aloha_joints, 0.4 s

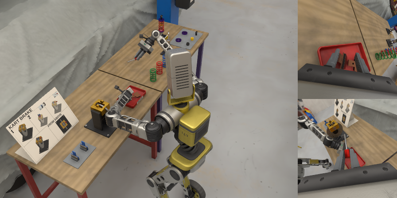R joints 83 32 -32 58 97 -101 132, 576 -199 342, 17 77 -62, 98 -22 0, 16. L joints 79 12 -97 76 -137 35 82, 605 -84 66, 63 -50 -60, -28 -86 42, 46. Torso joints 378. Base. Camera -709 1066 1597, 50 -54 -68, -74 -67 -2
[1.379, 0.214, -1.694, 1.326, -2.394, 0.611, 1.437, 0.42, 1.455, 0.561, -0.557, 1.005, 1.697, -1.756, 2.302, 0.15, 0.378, 0.000, 0.000, 0.000]

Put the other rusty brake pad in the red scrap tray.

[1.470, 0.295, -1.692, 1.483, -2.348, 0.684, 1.470, 0.42, 1.455, 0.561, -0.557, 1.005, 1.697, -1.755, 2.302, 0.00, 0.378, 0.000, 0.000, 0.000]
